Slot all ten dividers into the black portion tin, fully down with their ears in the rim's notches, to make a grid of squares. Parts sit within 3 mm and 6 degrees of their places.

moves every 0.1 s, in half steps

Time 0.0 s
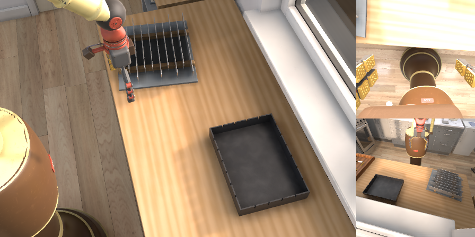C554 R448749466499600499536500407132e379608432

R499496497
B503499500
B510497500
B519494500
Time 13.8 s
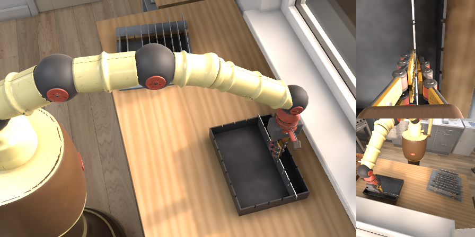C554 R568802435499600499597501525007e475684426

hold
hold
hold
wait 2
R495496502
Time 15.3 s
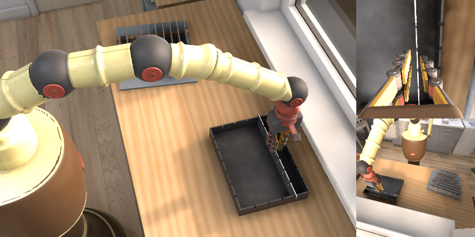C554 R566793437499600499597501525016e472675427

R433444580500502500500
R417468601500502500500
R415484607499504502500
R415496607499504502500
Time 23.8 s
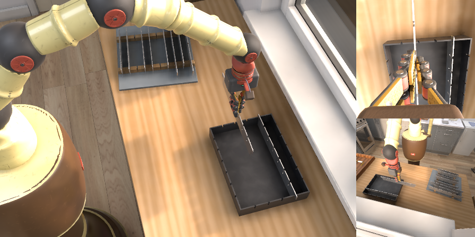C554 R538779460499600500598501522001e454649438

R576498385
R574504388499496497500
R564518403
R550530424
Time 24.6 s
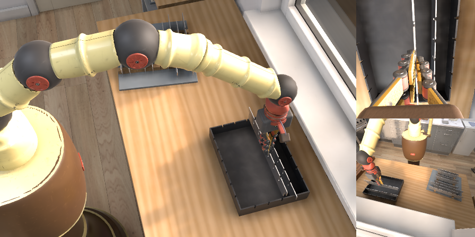C554 R558787432499600500597501524001e466663424

hold
R497496501500498500500
hold
hold
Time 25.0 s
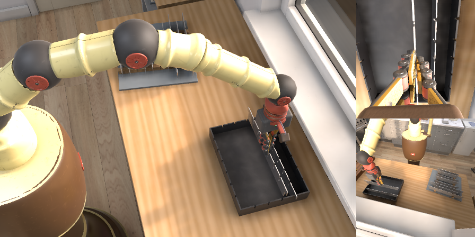C554 R558787432500600499597500525001e466663424

R495500502
R495506502
R495510502499500502500
R497508503
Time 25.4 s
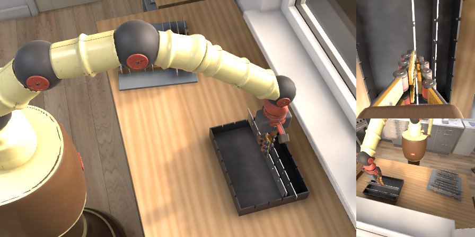C554 R557789432499600499597501525001e467665424

hold
R497498501
hold
hold
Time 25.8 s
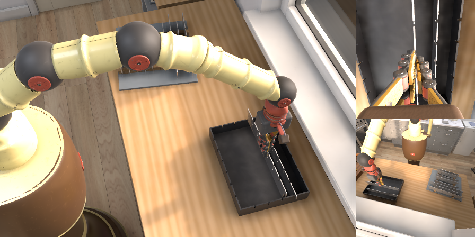C554 R557790432499600499597501525001e467665425

hold
hold
R496496505
hold
hold
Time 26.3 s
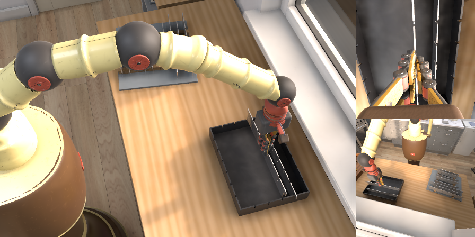C554 R557790433499600499597501525001e467665425

hold
R496502500
R496510498
R496524500
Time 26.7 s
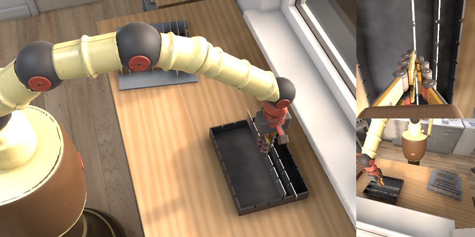C554 R557792433499600499597502525001e467666425

R497532501
R497534501
R500528500501500498500
R497520501
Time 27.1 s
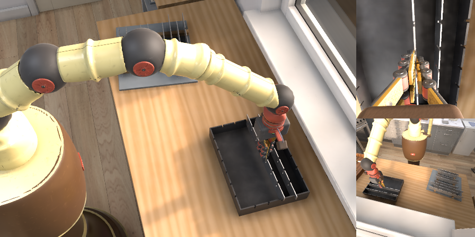C554 R557798433499600499597502525001e469671425

R496518500
R497512501
R497510501500500500514
R497504501500500500510
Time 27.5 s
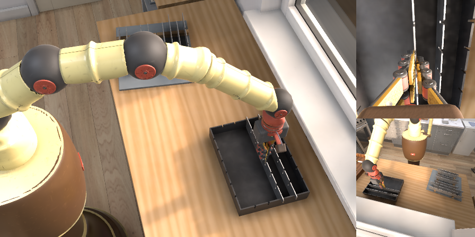C554 R557802433499600499597501525001e470673425

Re511508505
hold
hold
hold
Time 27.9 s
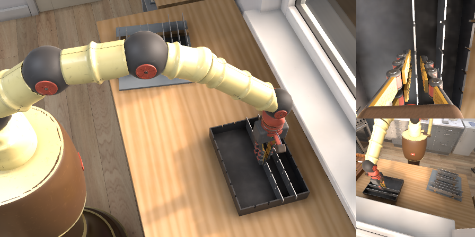C554 R557802433499600499597501525016e470673425

hold
hold
R496484500
R495468502
R492440509
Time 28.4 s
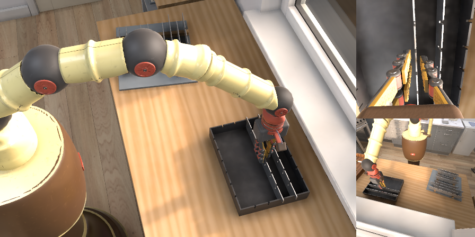C554 R557800433499600499597501525016e470671425

R483424525
R466424559500502500500
R445444592
R433468615500504500500
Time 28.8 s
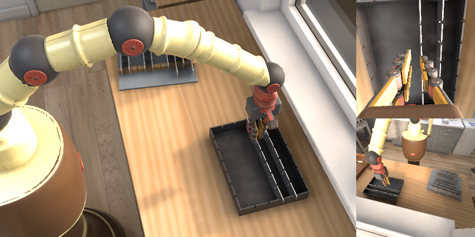C554 R549786446499600500597501524016e463659430

R431486620
R429496620499504502500
R429498620
R430496618502504501500
